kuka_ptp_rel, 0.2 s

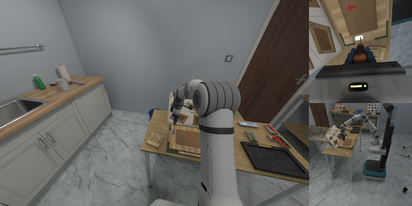R joints -11 30 92 1 57 -69, 617 112 989, 1 1 -100, -98 18 -1, 33. Torso joints 480. Base. Camera 11 166 1531, 82 15 -55, 18 -98 0

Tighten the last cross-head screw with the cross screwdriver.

PTP_REL {A1 -0.03, A2 0.08, A3 -0.07, A4 0.00, A5 0.03, A6 -0.51}
GRIP(0.6)
